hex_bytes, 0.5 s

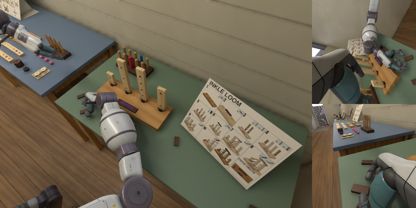R -431 845 580, -54 82 -19, -33 0 95, 24, tips 24 27 133, 25 89 135, 9 54 92. L -520 557 719, 44 81 38, -75 10 66, 37, tips 21 -19 153, 21 -97 155, 9 -54 93. Base. Camera 1637, -2 81 59, 100 3 0

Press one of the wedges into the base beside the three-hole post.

7AD7F88618118007E9CC2800800800800800800800800800800800800800800800B17800800800800800800800800800800800800
